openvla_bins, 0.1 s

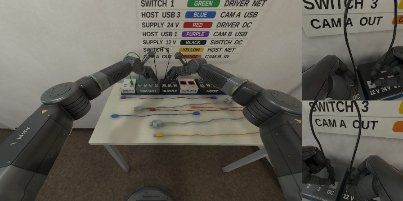R 96 -142 670, -61 54 57, 6 -69 72, 0, tips 15 36 124, 16 59 126, 7 44 66, -10 42 58, -21 41 53. L 32 -142 673, 61 58 55, 5 66 -75, 1, tips 15 -35 124, 16 -57 126, 7 -45 65, -10 -42 58, -21 -41 53. Base. Head 0 35. Camera 468, 0 -71 -70

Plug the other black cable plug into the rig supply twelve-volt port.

128 130 130 131 130 126 0 128 128 128 128 128 128 128 128 128 128 128 128 128 128 128 128 129 130 133 127 128 2 128 128 128 128 128 128 128 128 128 128 128 128 128 128 128 128 128 128 128 128
